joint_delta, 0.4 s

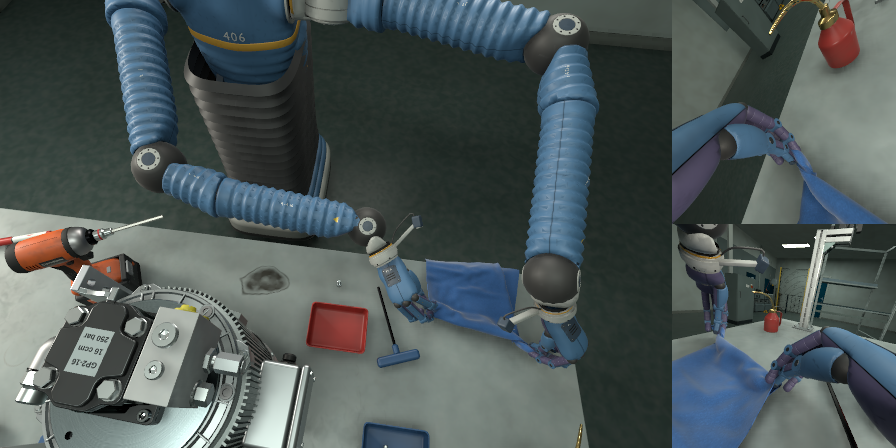R joints 83 -15 -92 70 8 -47 116, 714 572 34, 19 68 -71, 93 11 36, 0, tips 11 41 142, 23 35 139, 7 51 146, -11 42 137. L joints 118 73 -120 82 61 -60 71, 779 788 47, 0 0 -100, -64 -77 0, 0, tips 8 -40 143, 23 -44 142, 7 -53 147, -11 -47 138. Torso joints 204. Camera 955 380 837, -46 -5 -88, -13 99 1

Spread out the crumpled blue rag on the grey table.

R500500500500500500500501t507531493i496492495m499482490r500501500 L500500500500500500500553t507533501i500469501m499478495r500472499
